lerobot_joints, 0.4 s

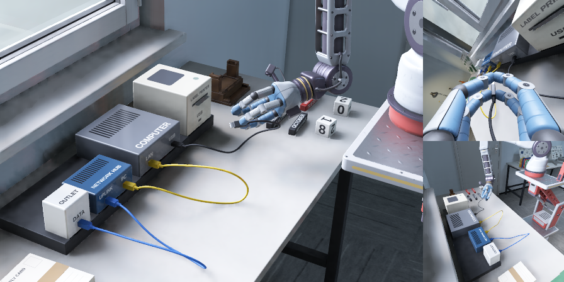R joints 41 72 118 87 76 -46, 636 -56 873, 57 79 -23, 36 -49 -79, 0, tips 18 -3 145, 18 5 146, -18 9 145, -18 -9 145. Torso joints 537. Base. Camera 3 1244 1661, 41 -75 -51, -87 -49 2
{"j1.pos": 41.3, "j2.pos": 72.5, "j3.pos": 118.5, "j4.pos": 87.3, "j5.pos": 75.9, "j6.pos": -46.5, "grip.pos": 0, "thumb_x.pos": 17.9, "thumb_y.pos": -3.3, "thumb_z.pos": 145.3, "index_x.pos": 18.4, "index_y.pos": 5.4, "index_z.pos": 145.6, "middle_x.pos": -18.4, "middle_y.pos": 8.5, "middle_z.pos": 144.7, "ring_x.pos": -18.4, "ring_y.pos": -8.9, "ring_z.pos": 144.8, "t1.pos": 537.4, "forward.pos": 0.0, "left.pos": 0.0, "turn_left.pos": 0.0}

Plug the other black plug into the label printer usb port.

{"j1.pos": 41.9, "j2.pos": 73.4, "j3.pos": 119.8, "j4.pos": 94.7, "j5.pos": 78.0, "j6.pos": -40.7, "grip.pos": 0, "thumb_x.pos": 18.1, "thumb_y.pos": 29.1, "thumb_z.pos": 120.8, "index_x.pos": 18.4, "index_y.pos": -38.6, "index_z.pos": 106.8, "middle_x.pos": -18.4, "middle_y.pos": -35.2, "middle_z.pos": 109.9, "ring_x.pos": -18.4, "ring_y.pos": 34.7, "ring_z.pos": 110.1, "t1.pos": 537.4, "forward.pos": 0.0, "left.pos": 0.0, "turn_left.pos": 0.0}
